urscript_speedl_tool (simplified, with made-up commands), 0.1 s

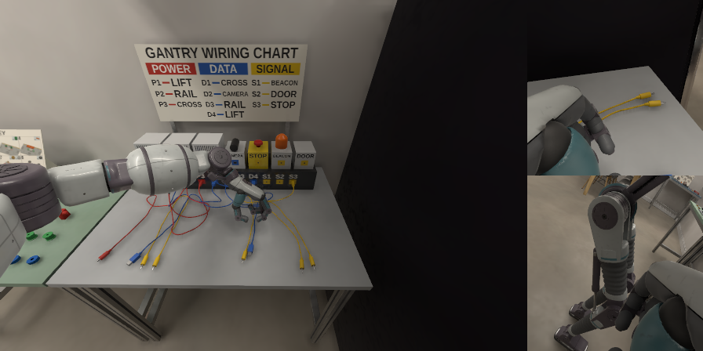R 471 593 -228, 0 100 -4, -100 0 2, 12, tips 24 36 133, 26 81 136, 8 54 93. L -41 538 433, 3 89 -46, -100 -1 -7, 13, tips 24 -35 133, 26 -82 135, 8 -54 93. Base. Head 0 37. Camera 605, 0 60 80, 100 0 0

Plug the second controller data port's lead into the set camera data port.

right: speedl(in_tool([0.000, 0.000, 0.000, 0.00, 0.00, 0.00]), a=5)
right: rq_move(230)
right: set_thumb([0.000, 0.000, 0.000])
right: set_index([0.000, 0.000, 0.000])
right: set_middle([0.000, 0.000, 0.000])
left: speedl(in_tool([-0.005, -0.013, 0.084, -0.16, -0.01, 0.44]), a=5)
left: rq_move(226)
left: set_thumb([0.000, 0.000, 0.000])
left: set_index([0.000, 0.000, 0.000])
left: set_middle([0.000, 0.000, 0.000])
set_base([0.000, 0.000, 0.00])
set_head([0.00, 0.00])
